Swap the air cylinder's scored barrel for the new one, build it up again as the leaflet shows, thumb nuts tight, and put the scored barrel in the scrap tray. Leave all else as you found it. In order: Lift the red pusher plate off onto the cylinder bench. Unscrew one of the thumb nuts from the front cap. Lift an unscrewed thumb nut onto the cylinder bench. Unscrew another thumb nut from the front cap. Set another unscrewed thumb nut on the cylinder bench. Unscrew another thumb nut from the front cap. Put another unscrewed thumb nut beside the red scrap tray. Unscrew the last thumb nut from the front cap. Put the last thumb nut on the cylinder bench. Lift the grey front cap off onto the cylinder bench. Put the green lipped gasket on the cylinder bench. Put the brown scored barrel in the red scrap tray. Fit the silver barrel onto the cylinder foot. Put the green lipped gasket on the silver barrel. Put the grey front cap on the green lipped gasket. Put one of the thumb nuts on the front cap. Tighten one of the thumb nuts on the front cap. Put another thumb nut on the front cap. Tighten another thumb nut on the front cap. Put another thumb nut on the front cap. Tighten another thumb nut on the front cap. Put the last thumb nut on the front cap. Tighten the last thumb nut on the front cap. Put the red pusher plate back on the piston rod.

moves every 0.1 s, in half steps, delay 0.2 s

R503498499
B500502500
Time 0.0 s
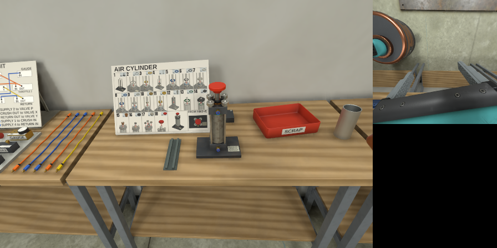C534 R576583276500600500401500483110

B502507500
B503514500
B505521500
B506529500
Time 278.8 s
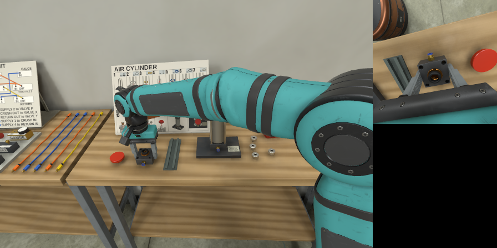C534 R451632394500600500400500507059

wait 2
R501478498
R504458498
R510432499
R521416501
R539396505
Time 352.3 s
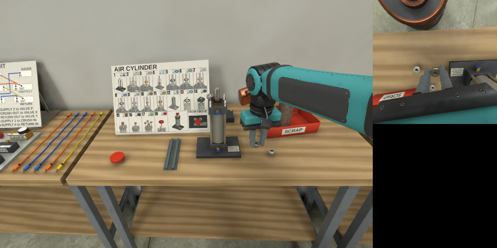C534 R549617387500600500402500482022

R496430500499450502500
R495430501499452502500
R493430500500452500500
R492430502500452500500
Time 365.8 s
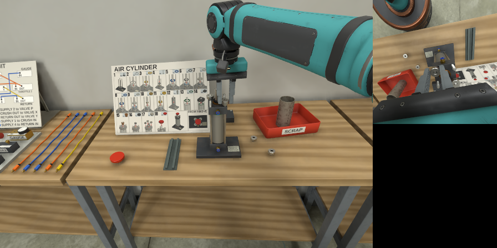C534 R523582396500600500401500516024

R505496499500368500500
R506496501500358500500
R506498501500358500500
R505498503500356500500
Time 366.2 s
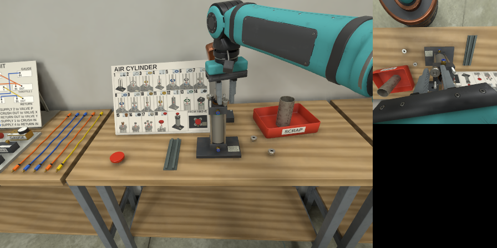C534 R524581396500600500406500467028

R503498502500354500500
R503498502500352500500
R502498504500358500497
R502498501499426502500
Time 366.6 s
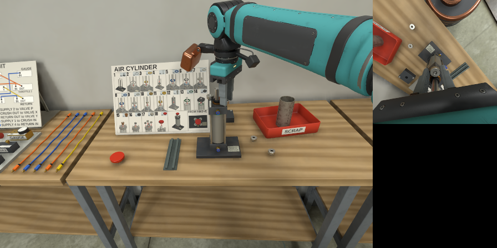C534 R524581397501600500459500409028

R501498498499516502493
R500498496499594502500
R500498493500632500491
R500498493500644500500
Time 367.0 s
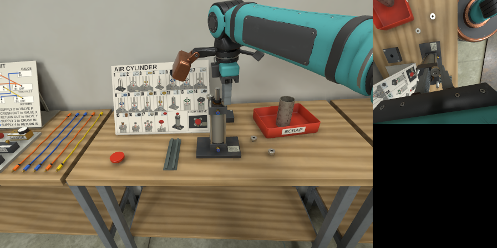C534 R524581397500600500491500400024

R499498495500644500500
R497498493500644500500
R496498495500642500500
R496498495500644500500
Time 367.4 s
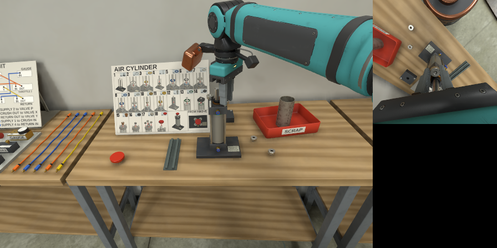C534 R524581397500600500423500436024

R495498497500644500507
R498498496500590500500
R501498498500500500510
R504498498500420500504
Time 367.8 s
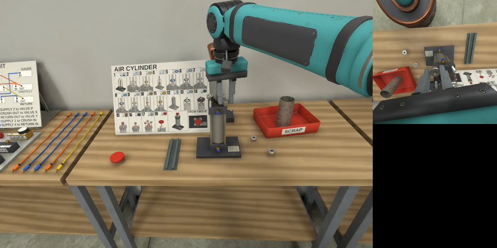C534 R523582396500600500401500510024

R505498499500376500500
R505498499500362500500
R504496500500358500500
R504496500500356500500
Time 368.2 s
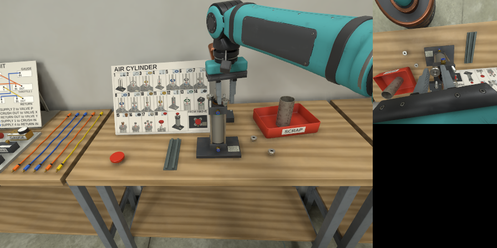C534 R524582396500600500403500474028

R505498503500354500500
R503498502499352502500
R502498504499352502500
R502498501499394502497
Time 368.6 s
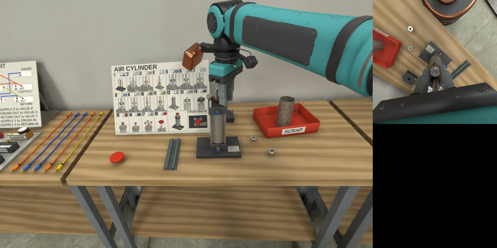C534 R524581397501600500452501412028

R503498499500480500500
R502498497500566500492
R501498494500622500500
R500498493500642500500
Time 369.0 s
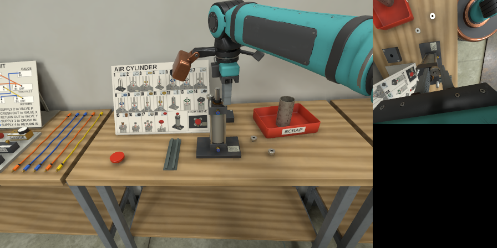C534 R524581397500600500497500400024

R499498495500646500500
R497498493500644500492
R496498495500642500500
R496498495500642500500
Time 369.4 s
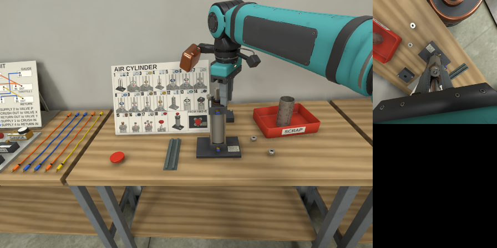C534 R524581397500600500429500430023

R496498495500644500500
R497498498500620500508
R499498497500538500500
R502498497500452500510
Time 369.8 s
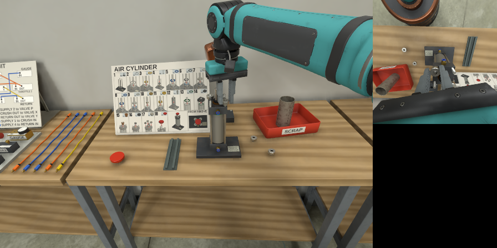C534 R523582396500600500400500502023

R504498498500390500505
R505498499500366500500
R506498501500358500500
R506498501500358500500
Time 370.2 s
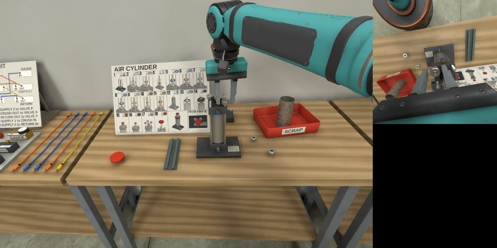C534 R523582396500600500402500482029

R505498503500356500500
R503498502500354500500
R503496502499352502500
R502496501499366502496
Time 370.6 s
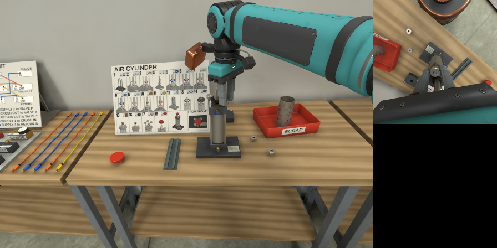C534 R524582397501600500445501417029

R502498501499444502500
R501498498500532500494
R500498496500604500500
R500498493500636500494
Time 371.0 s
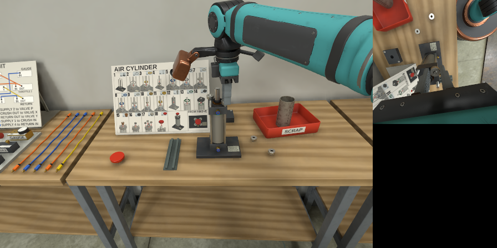C534 R524581397500600500501500400023

R499498495500646500500
R499498495500646500500
R497498493500644500500
R496498495500642500500
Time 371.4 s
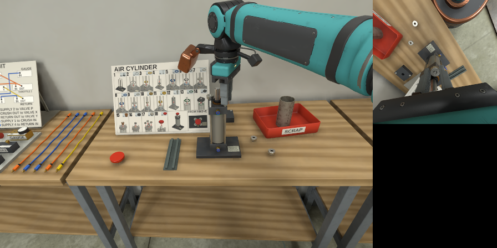C534 R524581397500600500435500424022

R496498495500644500500
R497498498500640500490
R499498497500572500500
R501498498500482500510
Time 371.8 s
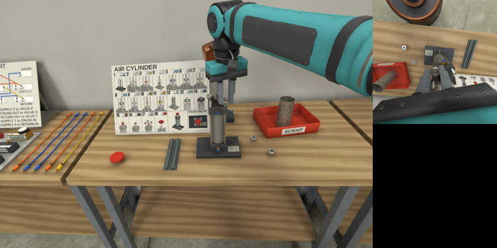C534 R523581396500600500400500495022

R504498498500408500506
R505498499500372500500
R505498499500360500500
R504498500500358500500
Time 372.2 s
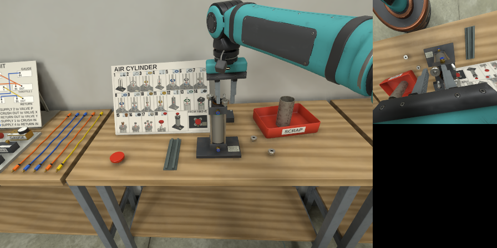C534 R523581396500600500401500489028

R504498500502356501500
R503498502502354501500
R503498502500352500500
R502498504500352500497
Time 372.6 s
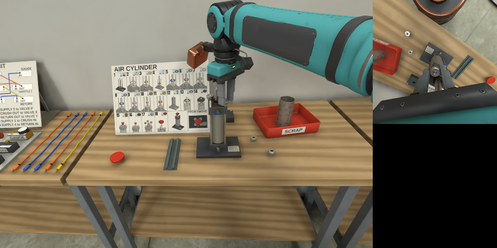C534 R524582397501600500438500421028

R502498501500410500500
R503498499499500502492
R503498495499582502500
R501498494497628501500
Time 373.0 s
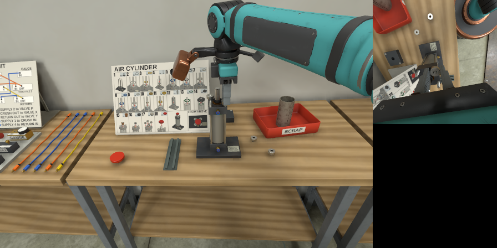C534 R524582397500600501503501400024

R500498493500642500500
R499498495500646500494
R497498493500644500500
R496498495500642500500
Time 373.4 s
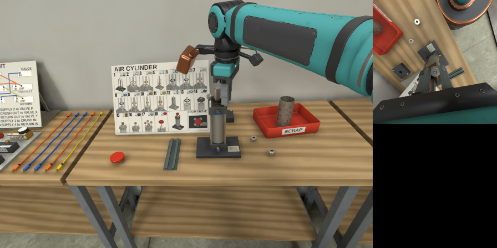C534 R524582397500600500441500419023

R498496496500622500500
R498496496500580500500
hold
hold
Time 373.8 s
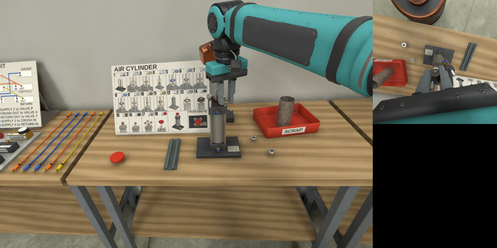C534 R524582396500600500402500481022

hold
hold
hold
R499496497500546500500
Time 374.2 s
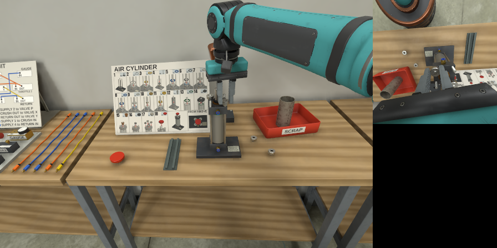C534 R524582396500600500400500491022

R499496497500578500490
R499496497500538500500
R502496497500462500510
R504496498500396500506
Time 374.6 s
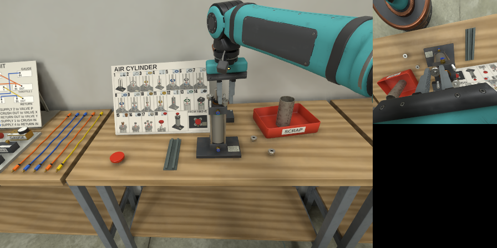C534 R523582396500600500401500516022

R505498499500368500500
R506500501500360500500
R506500501500358500500
R503498502500356500500
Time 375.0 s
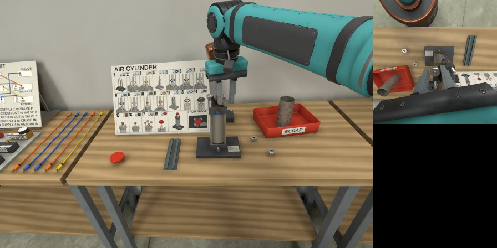C534 R524581396500600500406500466028

R503498502500354500500
R502498504500352500500
R502498504500358500497
R502498501499426502500
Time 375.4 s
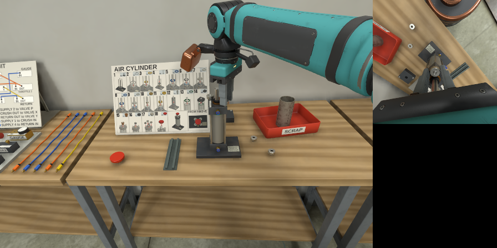C534 R524582397501600500459500409028

R502498497499516502493
R501498494499594502500
R501498494500634500500
R500498493500644500500
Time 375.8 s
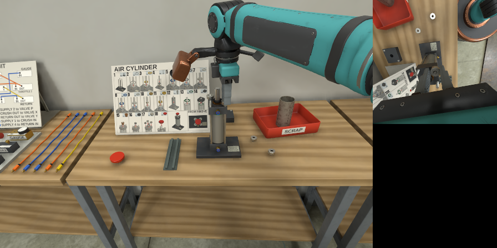C534 R524582397500600500492500400024

R499498495500644500493
R497498493500644500500
R496498495500642500500
R496498495500644500500
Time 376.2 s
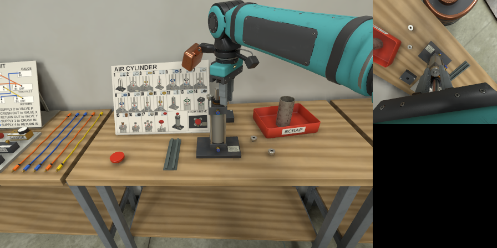C534 R524582397500600500423500436022

R495498497500644500490
R498496496500590500500
R501496498500502500510
R504496498500420500506
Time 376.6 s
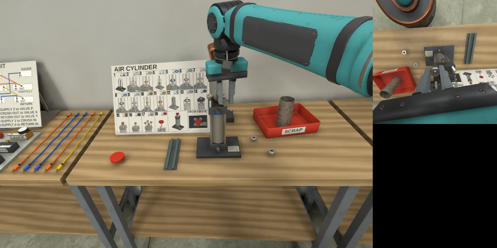C534 R523582396500600500400500510022

R504496498500376500500
R505498499500360500500
R504498500500358500500
R506498501500356500500
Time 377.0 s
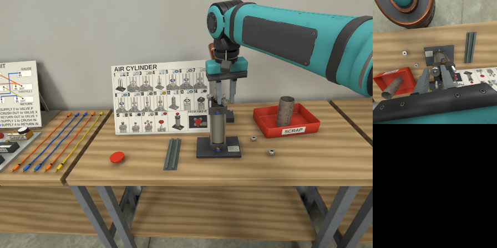C534 R524581396500600500403500474028

R505498503500356500500
R503498502500354500500
R502498504500352500500
R502498501500392500497
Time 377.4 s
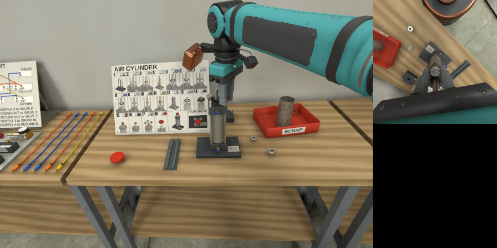C534 R524581397500600500452500412028

R503498499499480502500
R502498497499566502492
R500498496499622502500
R500498493500642500500
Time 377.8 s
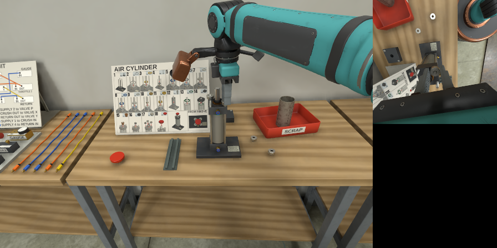C534 R524582397500600500497500400024

R499498495500646500500
R497498493500644500494
R496498495500642500500
R496498495500642500500
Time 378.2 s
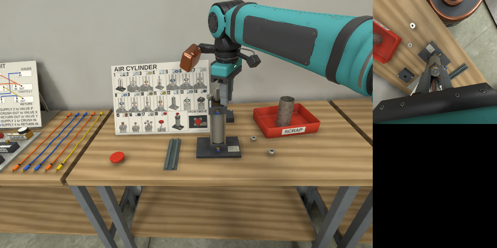C534 R524582397500600500429500430022

R495498497500644500500
R497498498500620500490
R499498497500538500500
R502498497500450500510
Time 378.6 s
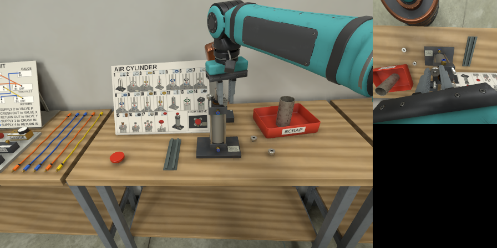C534 R523582396500600500400500502022

R504498498500390500506
R505498499500366500500
R506498501500360500500
R506498501500358500500
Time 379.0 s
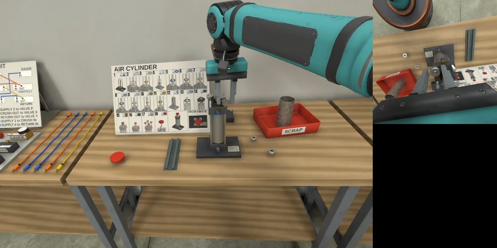C534 R523582396500600500402500482028

R505498503500354500500
R503498502500352500500
R503498502500352500500
R502498501500366500497
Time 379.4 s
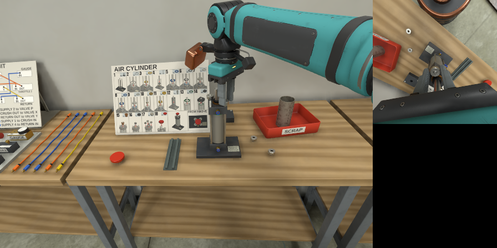C534 R524582397500600500445500417028

R502498501499444502500
R501498498499534502493
R500498496499606502500
R500498493500636500500
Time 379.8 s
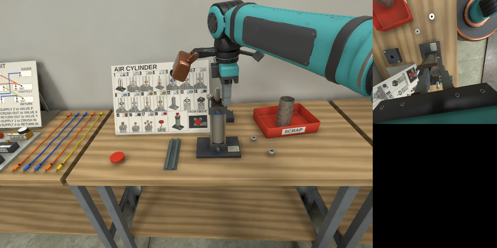C534 R524582397500600500501500400024

R499498495500644500500
R497498493500644500494
R497498493500644500500
R496498495500642500500
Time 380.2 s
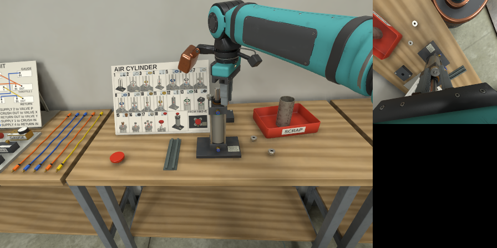C534 R524582397500600500435500424022

R496498495500644500500
R497498498500640500490
R499498497500574500500
R501498498500484500510
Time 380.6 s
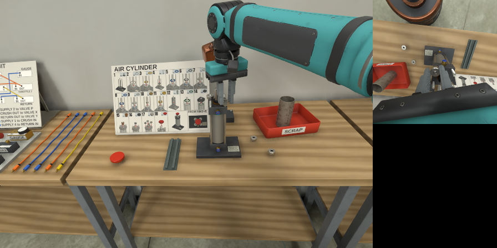C534 R523582396500600500400500494022

R504496498500408500506
R505496499500370500500
R505498499500360500500
R504498500500358500500
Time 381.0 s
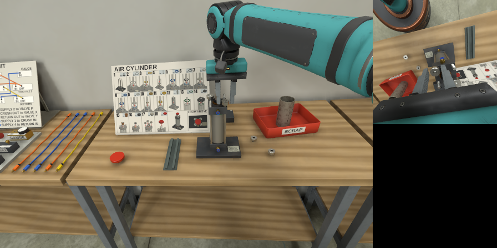C534 R523582396500600500401500489028

R504498500500356500500
R503498502500354500500
R503498502500352500500
R502498504500354500497
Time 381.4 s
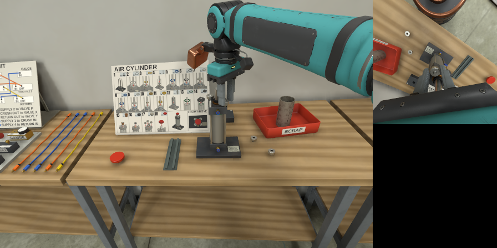C534 R524582397501600500438500421028

R503498502499410502500
R503498499499500502492
R500498496499580502500
R500498493500628500500
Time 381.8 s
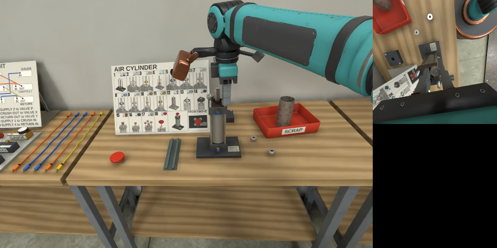C534 R524582397500600500502500400023

R499498495500642500500
R499498495500646500494
R497498493500644500500
R496498495500642500500
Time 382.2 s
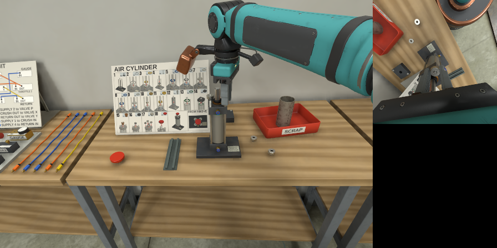C534 R524582397500600500441500419022

R498498496500622500500
R498498496500580500500
R499498497
hold
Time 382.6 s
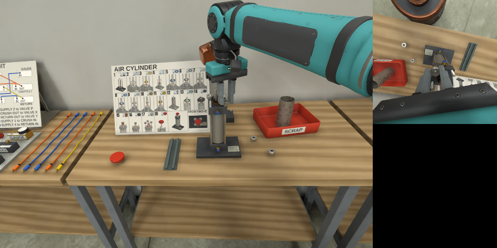C534 R524582396500600500402500481022

R501498498500504500500
hold
hold
hold
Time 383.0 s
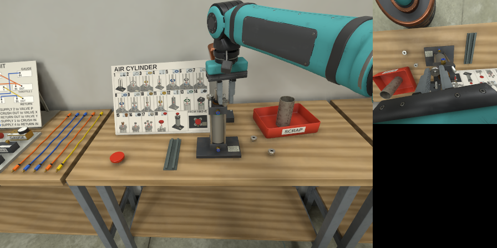C534 R523582396500600500400500492022

R499498497500546500500
R498498499500578500490
R499498497500538500500
R502498497500462500510
